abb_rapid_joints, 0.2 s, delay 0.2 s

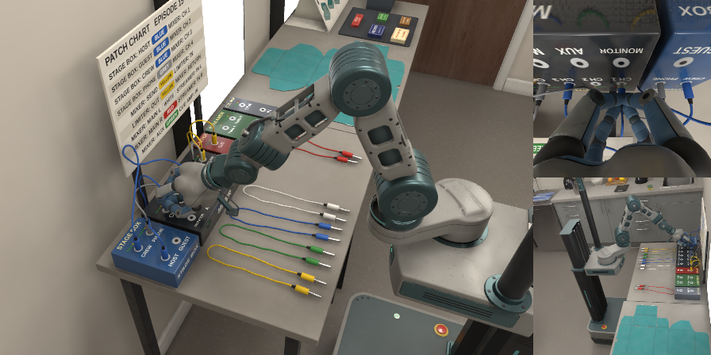R joints -38 20 20 124 13 -9 -30, 691 186 948, 73 1 -68, 48 70 52, 4, tips 0 -9 157, 9 0 157, 0 15 157, -16 0 157. Torso joints 589. Base. Camera 215 845 1758, 24 -69 -68, -94 -35 2
MoveAbsJ [-38.3,20.4,20.1,123.7,12.8,-9.3,-30.2], vmax, fine, tool0;
g_MoveTo 4.3;
Set_thumb [0.0,-8.8,157.2];
Set_index [9.2,0.0,157.3];
Set_middle [0.0,14.6,157.3];
Set_ring [-15.8,0.0,157.2];
Set_torso [588.7];
Set_base [0.0,0.0,0.0];

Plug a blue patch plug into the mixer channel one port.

MoveAbsJ [-38.2,20.3,21.8,123.6,12.9,-10.2,-29.9], vmax, fine, tool0;
g_MoveTo 0.0;
Set_thumb [0.0,-3.7,155.0];
Set_index [1.3,0.0,152.6];
Set_middle [0.0,7.5,154.0];
Set_ring [-8.3,0.0,153.6];
Set_base [0.2,0.0,0.0];
